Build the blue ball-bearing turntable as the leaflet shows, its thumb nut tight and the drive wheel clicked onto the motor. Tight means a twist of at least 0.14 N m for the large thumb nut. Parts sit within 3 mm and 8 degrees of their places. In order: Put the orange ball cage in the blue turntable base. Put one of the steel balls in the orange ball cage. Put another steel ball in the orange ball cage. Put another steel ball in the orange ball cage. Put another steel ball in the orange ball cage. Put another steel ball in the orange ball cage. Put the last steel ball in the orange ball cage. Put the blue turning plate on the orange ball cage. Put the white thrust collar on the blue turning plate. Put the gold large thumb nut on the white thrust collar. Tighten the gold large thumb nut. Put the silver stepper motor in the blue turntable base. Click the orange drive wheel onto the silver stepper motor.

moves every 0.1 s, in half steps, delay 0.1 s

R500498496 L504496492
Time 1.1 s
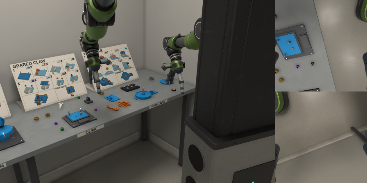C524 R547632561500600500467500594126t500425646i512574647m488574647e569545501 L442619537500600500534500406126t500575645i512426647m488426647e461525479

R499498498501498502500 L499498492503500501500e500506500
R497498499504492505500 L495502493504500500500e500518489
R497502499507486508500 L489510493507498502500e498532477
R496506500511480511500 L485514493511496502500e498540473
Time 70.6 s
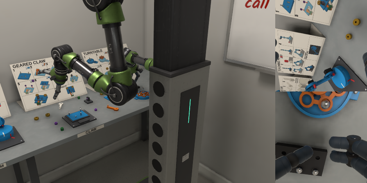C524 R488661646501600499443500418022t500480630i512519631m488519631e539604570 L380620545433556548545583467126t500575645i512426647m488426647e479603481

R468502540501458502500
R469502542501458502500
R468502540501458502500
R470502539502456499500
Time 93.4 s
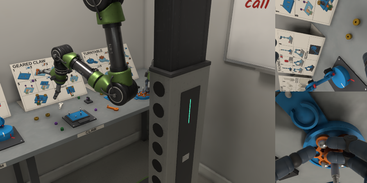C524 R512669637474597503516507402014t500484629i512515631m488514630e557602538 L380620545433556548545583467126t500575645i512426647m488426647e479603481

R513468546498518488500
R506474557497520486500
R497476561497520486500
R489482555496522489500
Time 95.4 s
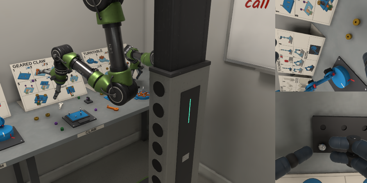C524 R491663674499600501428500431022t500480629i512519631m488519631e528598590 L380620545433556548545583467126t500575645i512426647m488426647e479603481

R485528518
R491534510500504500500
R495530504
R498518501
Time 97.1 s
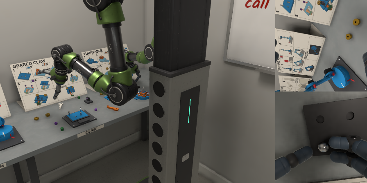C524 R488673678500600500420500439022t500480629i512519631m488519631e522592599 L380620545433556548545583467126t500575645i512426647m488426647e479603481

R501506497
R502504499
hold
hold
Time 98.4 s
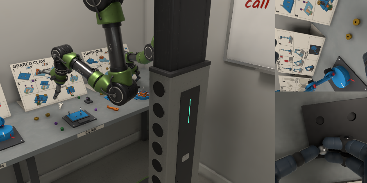C524 R488674678500600500420500439006t500488630i512511631m488512631e521592600 L380620545433556548545583467126t500575645i512426647m488426647e479603481

Rt500502497i500498498m500496497
Rt500501498i500499498m500496498
Rt500502499
Ri500499500
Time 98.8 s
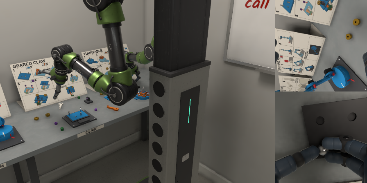C524 R488674678500600500420500439006t500488629i512510630m488512631e521592600 L380620545433556548545583467126t500575645i512426647m488426647e479603481

hold
hold
hold
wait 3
R502490499
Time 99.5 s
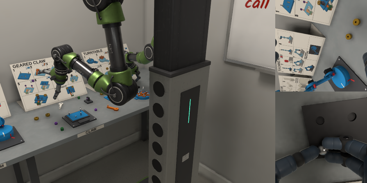C524 R488674678500600500420500439006t500489629i512510631m488512631e521592600 L380620545433556548545583467126t500575645i512426647m488426647e479603481

R503478501
R504464499
R504454494
R508450482498502501500
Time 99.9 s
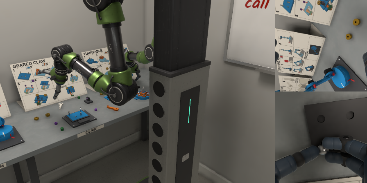C524 R488671678500600500420500439006t500488629i512510631m488512631e522592599 L380620545433556548545583467126t500575645i512426647m488426647e479603481

R515452467496504500500
R520464452491508499500
R525480442489510498500t500503499i500498499
R526490437486512497500m500496499
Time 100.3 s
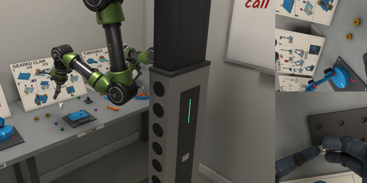C524 R491664672500600498419499442006t500489629i512510631m488512631e525596594 L380620545433556548545583467126t500575645i512426647m488426647e479603481

R530496438486512497500m500496498
R530496438486512497500
R531496435487512499500
R533496434486514497500t500502499
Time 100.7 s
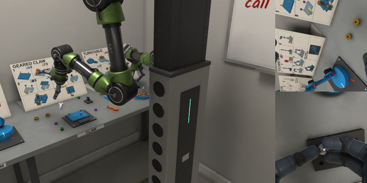C524 R496663662502599490415496448005t500489629i512510631m488512631e529598589 L380620545433556548545583467126t500575645i512426647m488426647e479603481

R534498436484514497500
R532502437486512497500
R529508434489510498500
R524512438493508498500
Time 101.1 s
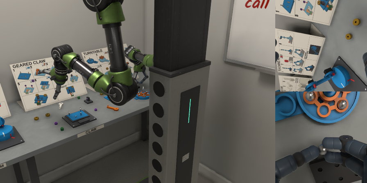C524 R501663651502598482411493455005t500489629i512510631m488512631e533601583 L380620545433556548545583467126t500575645i512426647m488426647e479603481

R521514441495508498500
R517514453
R510512464497504499500
R507508478497502499500
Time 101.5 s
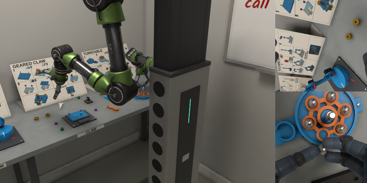C524 R505665642502598479409493459005t500489629i512510631m488512631e537603577 L380620545433556548545583467126t500575645i512426647m488426647e479603481

hold
hold
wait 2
R501504497
R501508497
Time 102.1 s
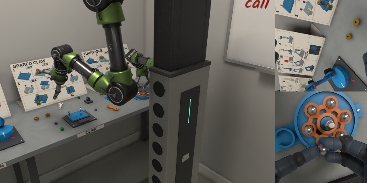C524 R505666640503598478409493459005t500489629i512510631m488512631e538603575 L380620545433556548545583467126t500575645i512426647m488426647e479603481

R501510497
R502510495
R500512496
R500514496
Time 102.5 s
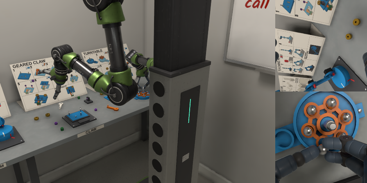C524 R505668639503598478409493459005t500489629i512510631m488512631e538603575 L380620545433556548545583467126t500575645i512426647m488426647e479603481

R499514498
R499512498
R499510496
R500508496
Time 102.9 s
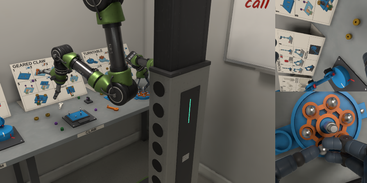C524 R505670639503598478409493459005t500489629i512510631m488512631e538603575 L380620545433556548545583467126t500575645i512426647m488426647e479603481

hold
R501502497
hold
R499500498
hold
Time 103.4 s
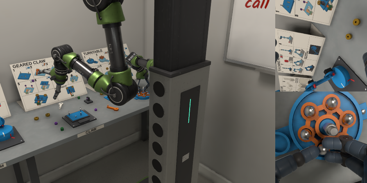C524 R505671639503598478409493459005t500489629i512510631m488512631e538603575 L380620545433556548545583467126t500575645i512426647m488426647e479603481

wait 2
Rt500501500i500499500m500498499
Rt500501500i500499500m500499500
Rt500498500i500502500m500502500
Rt500497500i500503500m500503500
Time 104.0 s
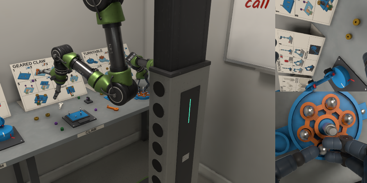C524 R505671639503598478409493459006t500488630i512510631m488512631e538603575 L380620545433556548545583467126t500575645i512426647m488426647e479603481

Rt500496500i500504500m500504500
Rm500502500
Ri500502500
hold
hold
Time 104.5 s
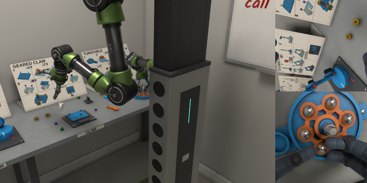C524 R505671639503598478409493459014t500484630i512514631m488515631e538603575 L380620545433556548545583467126t500575645i512426647m488426647e479603481

hold
R501488502
R498476507503500501500
R501462519505496502500
R504456533505492502500
R513454551507486502500
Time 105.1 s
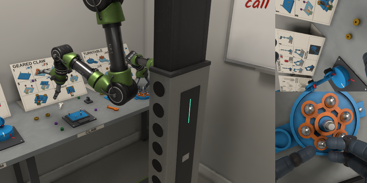C524 R504669639502598479409493459014t500484630i512515631m488515631e538603575 L380620545433556548545583467126t500575645i512426647m488426647e479603481

R522458564507482502500
R535466570509480501500
R545474571507480502500t500496499i500504499m500503499
R554482565509480501500t500488500i500512500m500512500
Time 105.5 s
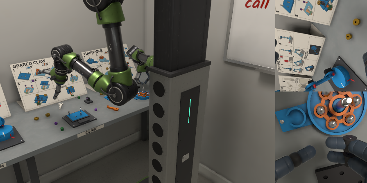C524 R507661650502599483413494450014t500484630i512515631m488515631e538603578 L380620545433556548545583467126t500575645i512426647m488426647e479603481

R559488561510480503500t500488500i500513500m500512500
R563492560510480503500m500509500
R565494561508482504500
R568492562507484502500
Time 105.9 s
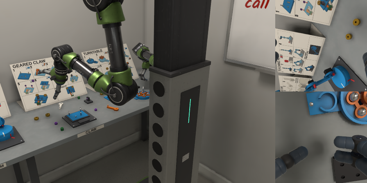C524 R516659661503599488420495440037t500472630i512527631m488526631e539602580 L380620545433556548545583467126t500575645i512426647m488426647e479603481

R570490561507484502500
R569490560507486502500
R568492558507484502500
R568494556507484502500
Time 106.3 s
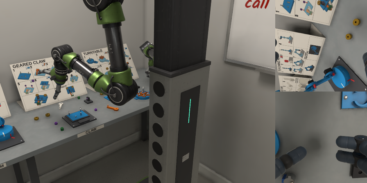C524 R528658672502600491426496433040t500471630i512528631m488528631e541602583 L380620545433556548545583467126t500575645i512426647m488426647e479603481

R567494558507484502500
R567494558507486502500
R567494558507486502500
R567494558507486502500
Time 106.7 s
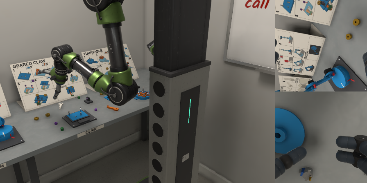C524 R539657683501600495432497426040t500471630i512528631m488528631e544601588 L380620545433556548545583467126t500575645i512426647m488426647e479603481

R564494557507486502500
R556500552507486502500
R546508543507490502500
R529520526504494500500
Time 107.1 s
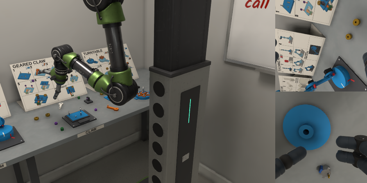C524 R549657693500600498439499421040t500471630i512528631m488528631e546599594 L380620545433556548545583467126t500575645i512426647m488426647e479603481

R514524510
R502520499
hold
hold
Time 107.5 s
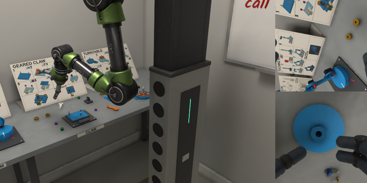C524 R553661696500600499441500419040t500471630i512528631m488528631e547598596 L380620545432556548545583467126t500575645i512426647m488426647e479603481

hold
R502502499
R504508500
R504514500500498500500
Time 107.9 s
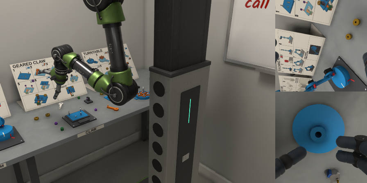C524 R553661696500600500441500419040t500471630i512528631m488528631e547598596 L380620545432556548545583467126t500575645i512426647m488426647e479603481

R504520500
R504524500
R505530502
R503530501
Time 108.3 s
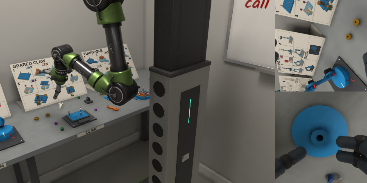C524 R554665697500600499442500419040t500471630i512528631m488528631e547598597 L380620545432556548545583467126t500575645i512426647m488426647e479603481

R503526501
R502520499
R501514497
hold
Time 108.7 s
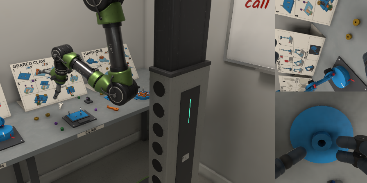C524 R554670697500600499442500419040t500471630i512528631m488528631e547597598 L380620545432556548545583467126t500575645i512426647m488426647e479603481

hold
R499500498
hold
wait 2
R501500497
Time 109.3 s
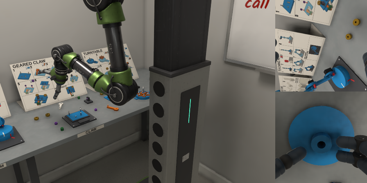C524 R554671697500600500442500419040t500471630i512528631m488528631e547597598 L380620545432556548545583467126t500575645i512426647m488426647e479603481

R502504499
R502508499
R503510501
R504512500
R503512501
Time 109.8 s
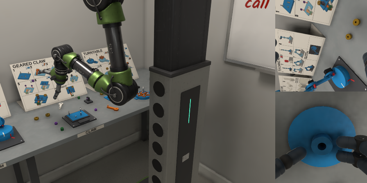C524 R554672697500600499442500419040t500471630i512528631m488528631e548597599 L380620545432556548545583467126t500575645i512426647m488426647e479603481

R502510499
R500510500
R500506500
R500506500
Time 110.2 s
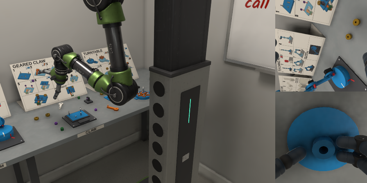C524 R555674698500600499442500419040t500471630i512528631m488528631e548596600 L380620545432556548545583467126t500575645i512426647m488426647e479603481

hold
hold
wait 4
R499498496
hold
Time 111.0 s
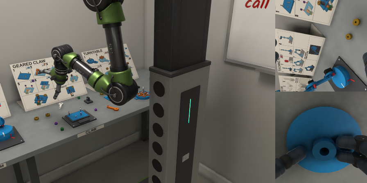C524 R555675698500600500442500419040t500471630i512528631m488528631e548596601 L380620545432556548545583467126t500575645i512426647m488426647e479603481

hold
hold
Rt500505500i500496500m500495500
Ri500495500
Rt500505500i500495500m500495500
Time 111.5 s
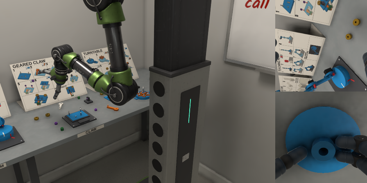C524 R554675698500600500442500419038t500472630i512528631m488527631e548596600 L380620545432556548545583467126t500575645i512426647m488426647e479603481

Rt500505500i500495500m500495500
Rt500505500i500495500m500495500
Rt500505500i500495500m500495500
Rt500502499i500499499m500499499
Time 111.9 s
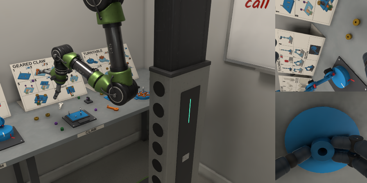C524 R554675698500600500442500419025t500479630i512521631m488520631e548596600 L380620545432556548545583467126t500575645i512426647m488426647e479603481

Rt500504497i500497498m500497498
Rt500508495i500495497m500495497
Rt500509495i500494497m500493497
Ri500493497
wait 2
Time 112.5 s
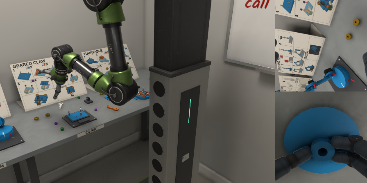C524 R554675698500600500442500419024t500480629i512521630m488520631e548596600 L380620545432556548545583467126t500575645i512426647m488426647e479603481

R501488497
R503476497
R505458496
R502444495
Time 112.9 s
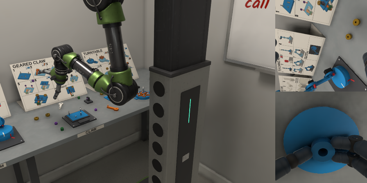C524 R555674698500600499442500419023t500480628i512521630m488520631e548596600 L380620545432556548545583467126t500575645i512426647m488426647e479603481

R496430489
R487424481
R475432467501496502500
R465446453501494502500
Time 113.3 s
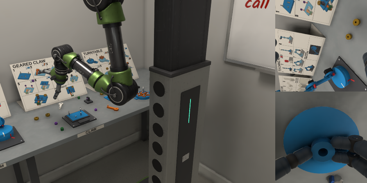C524 R554664696500600500442500419023t500481628i512521630m488520631e548598596 L380620545432556548545583467126t500575645i512426647m488426647e479603481

R458466439
R454476434500494500500t500507497
R453484432500494500500
R452486435500492500500
